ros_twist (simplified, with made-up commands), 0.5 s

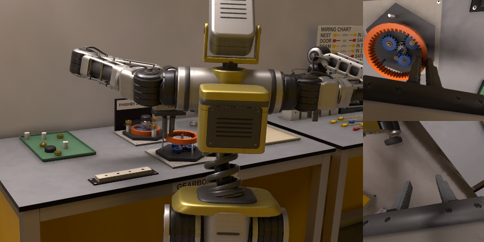R 319 -330 1021, 0 0 -100, 100 0 0, 50. L 329 164 933, 0 0 -100, -26 97 0, 11. Base. Camera -1325 172 1409, 97 -3 -25, -2 -100 4

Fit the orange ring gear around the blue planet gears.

right_twist: {linear: {x: 0.000, y: 0.000, z: 0.000}, angular: {x: 0.00, y: 0.00, z: 0.00}}
right_gripper: {position: 0.050}
left_twist: {linear: {x: 0.002, y: 0.000, z: -0.032}, angular: {x: 0.01, y: -0.02, z: -0.02}}
left_gripper: {position: 0.000}
cmd_vel: {linear: {x: 0.000, y: 0.000}, angular: {z: 0.000}}
